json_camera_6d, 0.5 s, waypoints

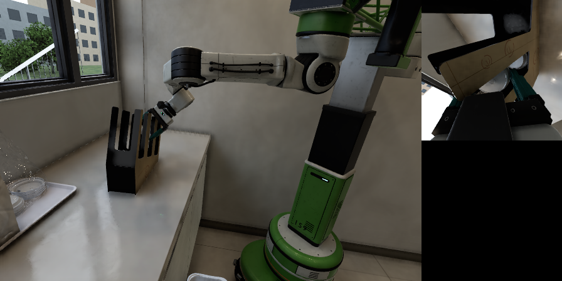R -292 -47 915, -78 63 -1, 63 78 -2, 82. Camera 512, 9 -93 -37
{"arm": {"position": [-0.292, -0.047, 0.915], "rotation": [0.006, 0.022, 1.000, 0.630, 0.776, -0.021], "gripper": 0.082}}

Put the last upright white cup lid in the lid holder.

{"arm": {"position": [-0.297, 0.016, 0.912], "rotation": [-0.006, 0.027, 1.000, 0.626, 0.780, -0.017], "gripper": 0.080}}
